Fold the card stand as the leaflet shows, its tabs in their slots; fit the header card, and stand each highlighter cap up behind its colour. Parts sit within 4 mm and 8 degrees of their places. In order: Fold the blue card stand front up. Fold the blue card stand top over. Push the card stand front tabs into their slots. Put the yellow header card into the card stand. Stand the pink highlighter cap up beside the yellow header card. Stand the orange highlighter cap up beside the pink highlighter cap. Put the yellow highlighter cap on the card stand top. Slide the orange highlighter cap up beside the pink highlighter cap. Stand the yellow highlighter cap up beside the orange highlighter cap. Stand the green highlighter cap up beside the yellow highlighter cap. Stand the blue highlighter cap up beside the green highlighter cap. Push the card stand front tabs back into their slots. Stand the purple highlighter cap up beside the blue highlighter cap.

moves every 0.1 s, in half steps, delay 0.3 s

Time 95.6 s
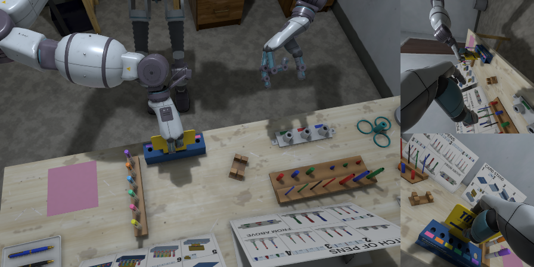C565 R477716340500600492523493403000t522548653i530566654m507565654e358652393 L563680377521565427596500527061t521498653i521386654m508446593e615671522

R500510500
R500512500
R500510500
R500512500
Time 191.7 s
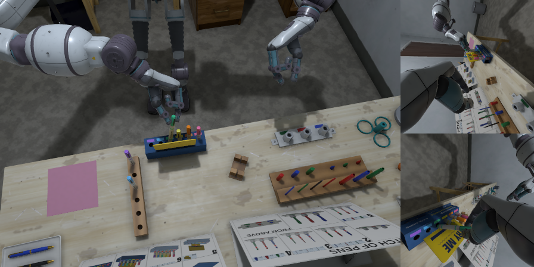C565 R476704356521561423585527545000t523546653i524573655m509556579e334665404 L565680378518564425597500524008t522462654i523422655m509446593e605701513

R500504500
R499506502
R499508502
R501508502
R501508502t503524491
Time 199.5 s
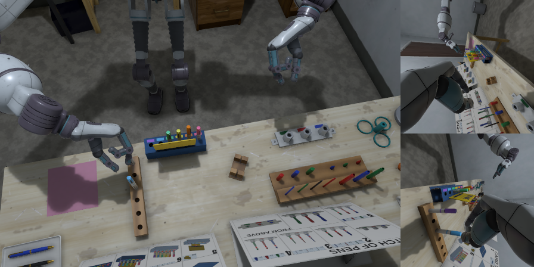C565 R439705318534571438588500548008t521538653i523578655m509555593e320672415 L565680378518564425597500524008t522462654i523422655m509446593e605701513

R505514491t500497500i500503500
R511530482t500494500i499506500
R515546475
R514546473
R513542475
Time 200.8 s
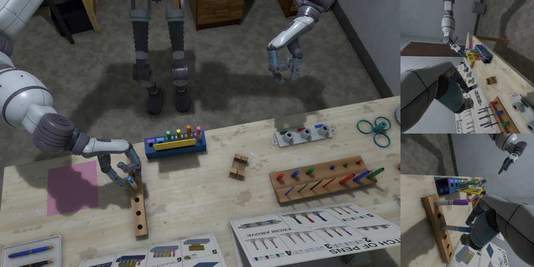C565 R443717311534571438588500548017t521532653i523584655m509555593e327678411 L565680378518564425597500524008t522462654i523422655m509446593e605701513

Rt500504500i501494500
Rt500503500i501494500
Rt500503500i500494500
Rt500503500i501494500
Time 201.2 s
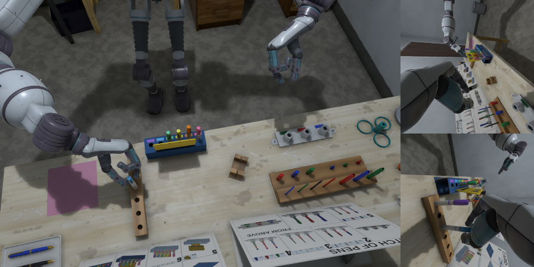C565 R443717311534571438588500548010t521536653i523578655m509555593e327678411 L565680378518564425597500524008t522462654i523422655m509446593e605701513

Rt500504500i501494500
Rt500504499i501495498m500500499
Rt501514496i502485494m500500496
Rt503523492i504477490
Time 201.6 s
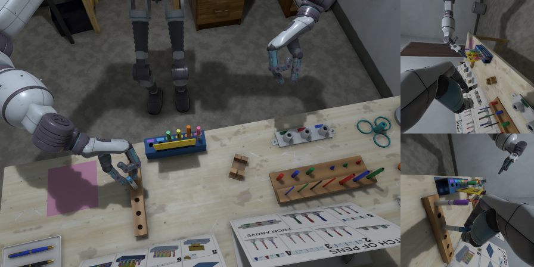C565 R443717311534571438588500548004t521539653i524572656m509555593e327678411 L565680378518564425597500524008t522462654i523422655m509446593e605701513

Rt503526490i505475489m500500496
Rt503526491i505474489m500500496
Rm500500496
Rm500500496
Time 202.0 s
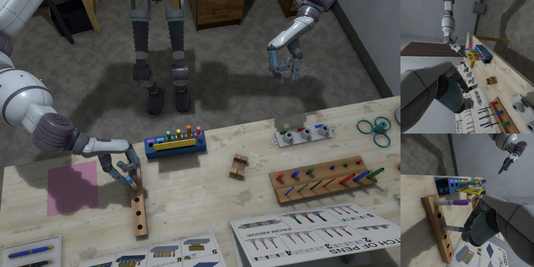C565 R443717311534571438588500548001t521541653i524570655m509555590e327678411 L565680378518564425597500524008t522462654i523422655m509446593e605701513

Rm500500496
hold
R500496500m500500496
R500480500
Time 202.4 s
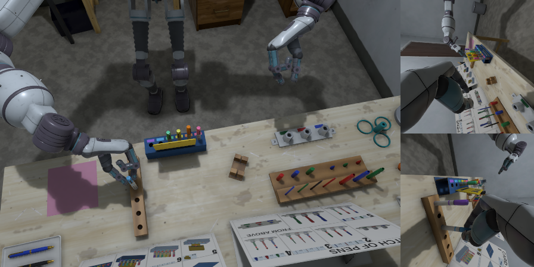C565 R443717311534571438588500548000t521541653i524569655m509555585e327678411 L565680378518564425597500524008t522462654i523422655m509446593e605701513

R502458501
R516438502m500501498
R532430511e509460484
R538438548499500504500
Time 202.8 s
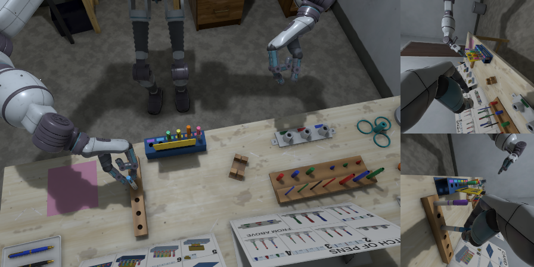C565 R443715311534571438588500548000t521541653i524569655m509555580e327678411 L565680377518564425597500524008t522462654i523422655m509446593e605701513

R531454590497500510500
R516478627495500511500e446460530
R507488641494500513500e442462535
R512500647492500514500e452464530
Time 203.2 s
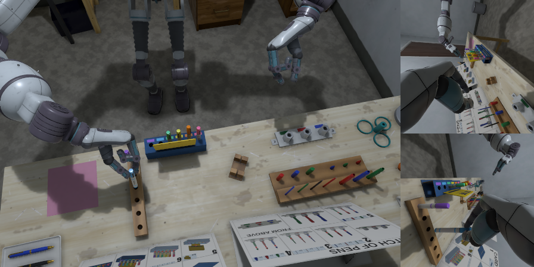C565 R448703314533571438588501548000t520542653i524569655m509556579e327671409 L565680377518564425597500524008t522462654i523422655m509446593e605701513

R530504635489500518500t506525491e480468511
R566512598486500521500e528474475
R593514554481500524500e572482444
R594518521482500520500e584492439
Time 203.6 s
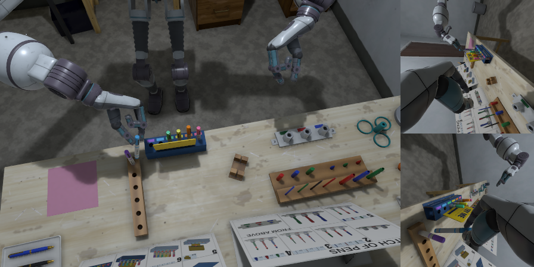C565 R450700341526570434588512547000t520542653i524569655m509556579e317663415 L565680378518564425597500523008t522462654i523422655m509446593e605702513

R569512507485500515500
R535504502
hold
hold
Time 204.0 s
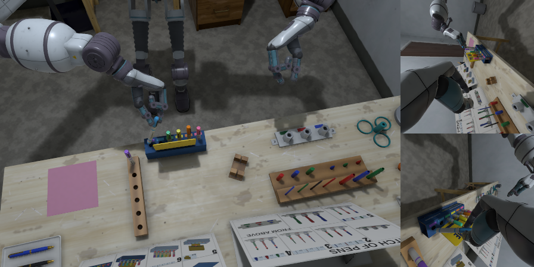C565 R465702354516564425585530544000t520542653i524569655m509556578e327659407 L565680378518564425597500524008t522462654i523422655m509446593e605701513

hold
hold
hold
Rt507526490i505475489
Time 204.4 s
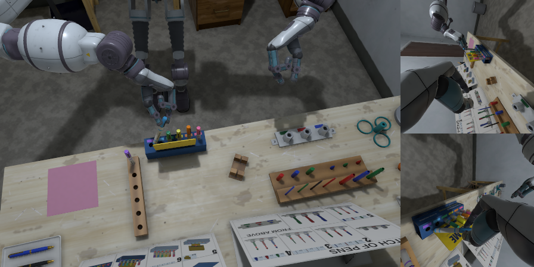C565 R469702355514562423584534543000t520542653i524569655m509556578e332659404 L565680378518564425597500524008t522462654i523422655m509446593e605701513

hold
hold
hold
hold
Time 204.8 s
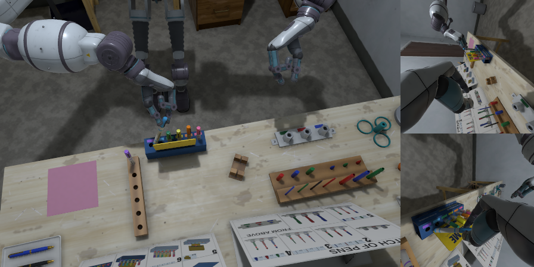C565 R470703354514563423584533543000t520542653i524569655m509556578e332659404 L565680378518564425597500524008t522462654i523422655m509446593e605701513

R507506504
R513514506
R519518507
R517516507
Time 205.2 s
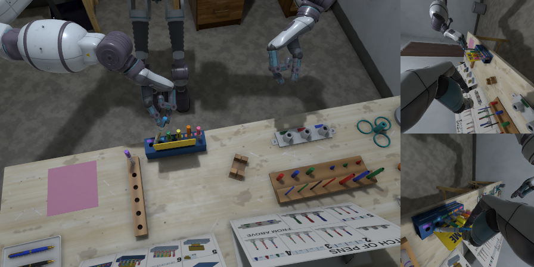C565 R469703354514563423584533543000t521542652i524569655m509556578e332659404 L565680378518564425597500524008t522462654i523422655m509446593e605701513

hold
R503504503
hold
R500500500
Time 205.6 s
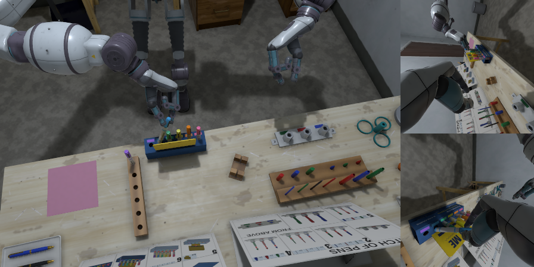C565 R472705356514563423584533543000t521542652i524569655m509556578e334661403 L565680378518564425597500524008t522462654i523422655m509446593e605701513

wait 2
R499500498
hold
R500504500
R503508503
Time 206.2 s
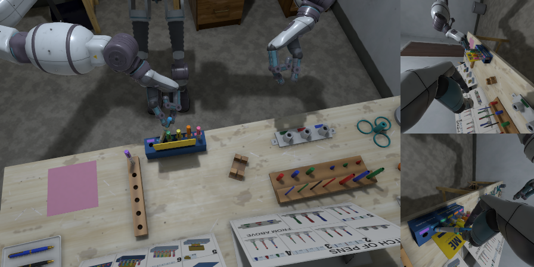C565 R473706356514563423584533543000t521542652i524569655m509556578e334661403 L565680378518564425597500524008t522462654i523422655m509446593e605701513

R503510503
R503508503
R501508502
R501506502
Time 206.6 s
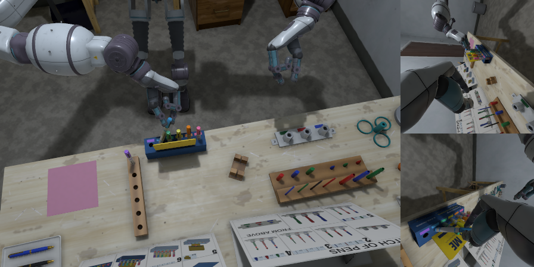C565 R473707356514563423584533543000t521542652i524569655m509556578e334662403 L565680378518564425597500524008t522462654i523422655m509446593e605701513

hold
hold
R490500493507500491500
R479500486511500482500
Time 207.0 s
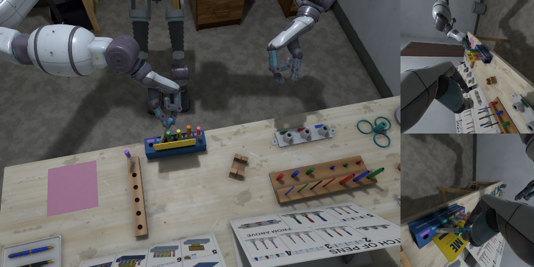C565 R473708356514562423584533543000t521542652i524569655m509556578e335663403 L565680378518564425597500524008t522462654i523422655m509446593e605701513

R469502479515500475500
R467508478518500474500
R467512476520500474500t508525491
R471508477518500474500
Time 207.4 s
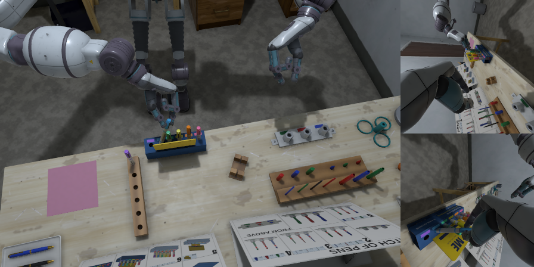C565 R471708355519565426586525544000t520542652i524570655m509556578e332664405 L565680378518564425597500524008t522462654i523422655m509446593e605701513

R474512480516500473500e464526531
R478522483515500475500
R484530489511500482500
R492532491505500489500
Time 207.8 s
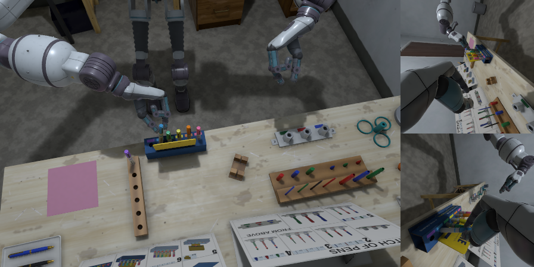C565 R466710351531569435589504546000t522542653i524569655m509556578e323669411 L565680377518564425597500523008t522462654i523422655m509446593e605701513

R499530496
R501526498
R501516502
hold
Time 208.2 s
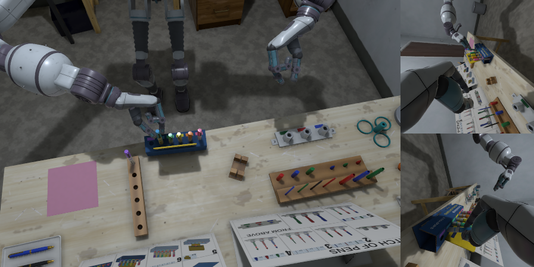C565 R463715349538570439589491546000t522542653i524569655m509556578e319675416 L565680378518564425597500524008t522462654i523422655m509446593e605701513

hold
R500504500
hold
L490506497
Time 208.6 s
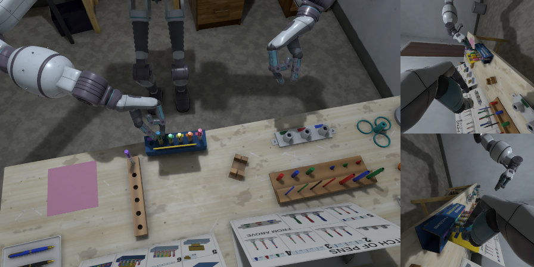C565 R463717349538569439589491546000t522542653i524569655m509556578e319677417 L565680378518564425597500524008t522462654i523422655m509446593e605701513

L471516494502502501500
L445528488504504501500
L422542482506506502500
L404550479507506504500
L398554477507506504500
L396554477507508504500
